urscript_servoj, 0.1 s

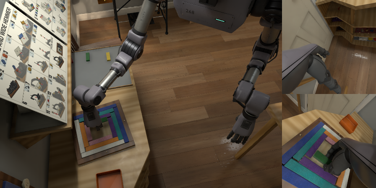R joints 20 11 66 26 -76 -57, 493 -340 856, -21 -24 -95, 61 73 -32, 21, tips 15 28 124, 22 64 125, 5 64 125, -12 41 61, -27 39 55. L joints -32 9 126 6 -80 6, 224 299 916, -38 0 -92, -92 -1 38, 96, tips 15 12 123, 26 -105 124, 5 -106 125, -16 -106 122, -40 -102 103. Torso joints 705. Base. Camera 835 141 1881, -49 -29 -82, -48 87 -3
servoj([0.3456, 0.1937, 1.1558, 0.4519, -1.3345, -0.9904]) # right
rq_move(199) # right
set_thumb([0.015, 0.028, 0.124]) # right
set_index([0.022, 0.064, 0.125]) # right
set_middle([0.005, 0.064, 0.125]) # right
set_ring([-0.012, 0.041, 0.061]) # right
set_little([-0.027, 0.039, 0.055]) # right
servoj([-0.5535, 0.1524, 2.2009, 0.1030, -1.3918, 0.1016]) # left
rq_move(0) # left
set_thumb([0.015, 0.012, 0.123]) # left
set_index([0.026, -0.105, 0.124]) # left
set_middle([0.005, -0.106, 0.125]) # left
set_ring([-0.016, -0.106, 0.122]) # left
set_little([-0.040, -0.102, 0.103]) # left
set_torso([0.705])
set_base([0.000, 0.000, 0.0000])

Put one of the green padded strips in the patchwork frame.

servoj([0.3467, 0.1934, 1.1529, 0.4504, -1.3305, -0.9945]) # right
rq_move(238) # right
set_thumb([0.015, 0.033, 0.123]) # right
set_index([0.022, 0.062, 0.124]) # right
set_middle([0.005, 0.062, 0.124]) # right
set_ring([-0.011, 0.041, 0.061]) # right
